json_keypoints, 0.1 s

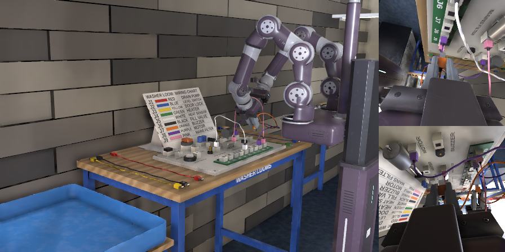R 415 -48 153, 2 65 -76, -100 0 -3, 17. L 290 133 128, 0 -63 -78, 100 2 -1, 17. Base. Camera -636 1673 479, 63 -75 -20, -76 -65 1
{"right": {"points": [412.3, -126.3, 244.0, 433.7, -48.3, 153.4, 396.6, -48.4, 152.1]}, "left": {"points": [290.1, 207.7, 222.1, 308.7, 133.0, 128.2, 271.6, 132.4, 128.7]}, "base": [0.0, 0.0, 0.000]}

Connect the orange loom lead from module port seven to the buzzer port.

{"right": {"points": [415.7, -130.2, 201.4, 426.5, -48.9, 113.2, 406.5, -48.9, 113.0]}, "left": {"points": [290.0, 207.2, 195.8, 301.0, 132.6, 101.9, 280.7, 132.4, 101.9]}, "base": [0.0, -0.2, 0.000]}
